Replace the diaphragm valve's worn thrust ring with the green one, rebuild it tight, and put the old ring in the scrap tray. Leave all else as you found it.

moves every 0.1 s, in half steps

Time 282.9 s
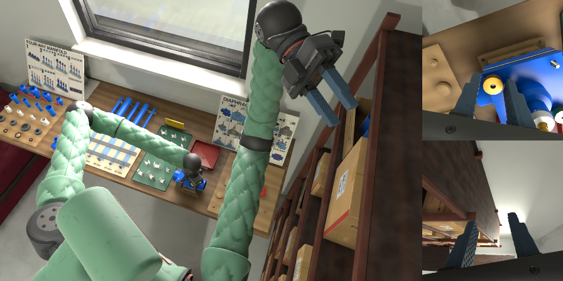C557 R559592326541513410519402495040e542708387 L484839409500600500430500571031e370741439

L501500496502384500500e486542487
L501498496500386500500
L500496498500384500500e489540486
L500498498500382500500
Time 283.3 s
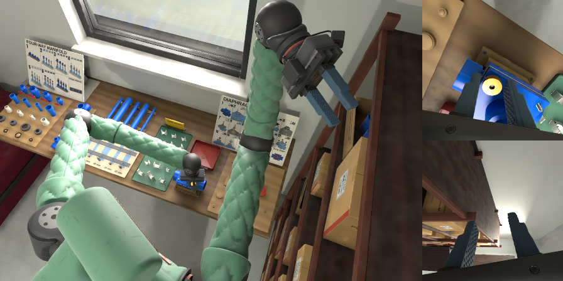C557 R559592326541513410519402495040e542708387 L484839409500600500400500493031e366749436

L502498498502384500500e491542484
L501498496502388500483
L501496496500416500500
L501498496500460500500
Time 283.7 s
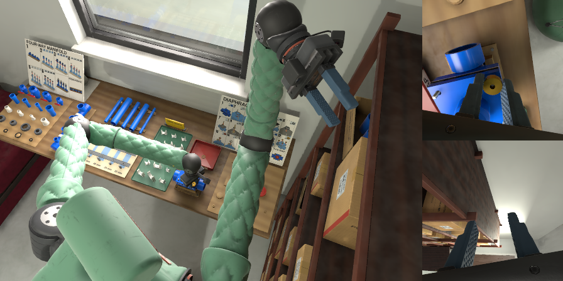C557 R559592326541513410519402495040e542708387 L484839409500600500428500431023e363758432

hold
hold
L501498496500530500500e509484508
L501498496500576500500
